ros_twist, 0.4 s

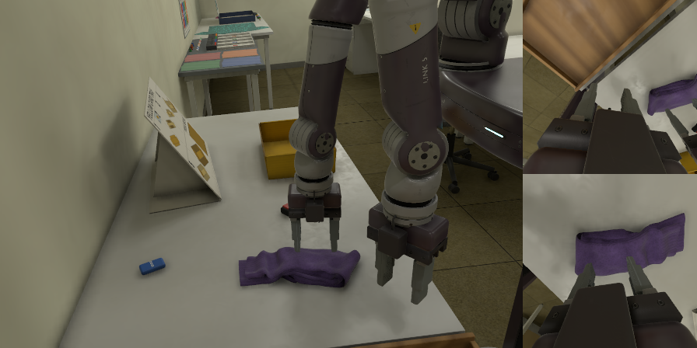R 411 -26 63, 0 0 -100, 98 -18 0, 60. L 320 170 119, 0 0 -100, 61 -79 0, 46. Base. Camera 531 629 556, -4 -89 -45, -99 8 -8

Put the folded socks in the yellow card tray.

right_twist: {linear: {x: 0.059, y: -0.016, z: -0.026}, angular: {x: 0.00, y: 0.01, z: 0.21}}
right_gripper: {position: 0.060}
left_twist: {linear: {x: 0.000, y: 0.000, z: 0.000}, angular: {x: 0.00, y: 0.00, z: 0.00}}
left_gripper: {position: 0.046}
cmd_vel: {linear: {x: 0.000, y: 0.000}, angular: {z: 0.000}}
